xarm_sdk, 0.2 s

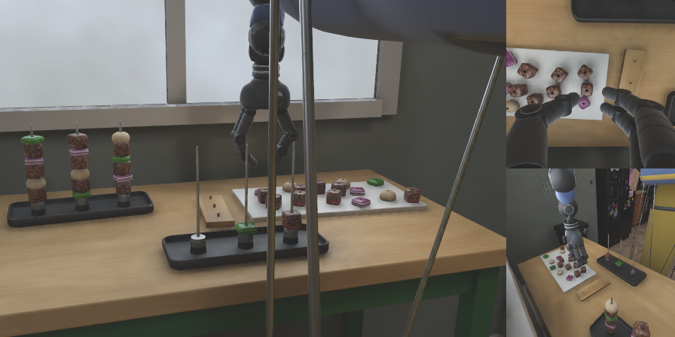R 834 -143 122, 0 0 -100, 15 99 0, 36, tips 0 -30 177, 15 29 178, -15 28 178. Camera -246 346 414, 89 -38 -26, -39 -92 2
arm.set_servo_cartesian([834.0, -143.0, 122.0, 179.8, 0.2, 171.2])
arm.set_gripper_position(203)
arm.move_thumb(0.0, -30.3, 176.6)
arm.move_index(15.2, 28.9, 177.7)
arm.move_middle(-15.2, 28.4, 177.6)

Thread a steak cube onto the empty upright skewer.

arm.set_servo_cartesian([840.5, -150.6, 93.5, 179.9, 0.4, 171.4])
arm.move_thumb(0.0, -30.8, 176.8)
arm.move_index(15.2, 29.6, 177.5)
arm.move_middle(-15.2, 28.5, 177.6)
